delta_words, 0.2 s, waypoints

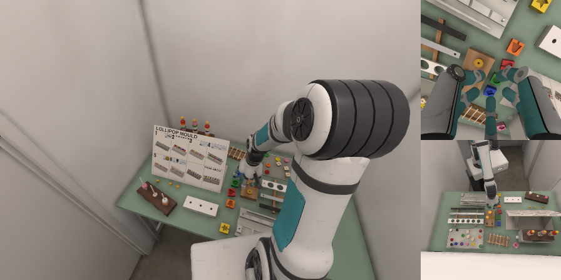R 173 715 430, -1 100 0, -69 -1 73, 40, tips 0 -28 146, 26 -8 147, 16 23 146, -16 22 146, -26 -9 146. Base. Camera 878, 0 72 70, 100 0 0

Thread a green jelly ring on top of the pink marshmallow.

R right 139 down 25 away 57 cw 2 tipright 1 open 1t500500500i500500500m500500500r500500500l500500500 B500500500
